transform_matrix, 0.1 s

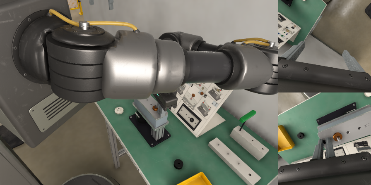R 361 -275 995, 0 1 -100, 55 83 0, 9. L 582 188 1256, 0 0 -100, 0 100 0, 110. Base. Camera -92 -473 1554, 61 41 -68, 55 -83 0
right matrix: -0.832 0.554 0.000 0.361 0.554 0.832 0.005 -0.275 0.003 0.004 -1.000 0.995; gripper: 0.009
left matrix: -1.000 0.000 0.000 0.582 0.000 1.000 0.000 0.188 0.000 0.000 -1.000 1.256; gripper: 0.110
base: 0.000 0.000 0.000

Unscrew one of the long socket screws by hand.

right matrix: -0.832 0.555 0.000 0.361 0.555 0.832 0.005 -0.275 0.003 0.004 -1.000 0.995; gripper: 0.016
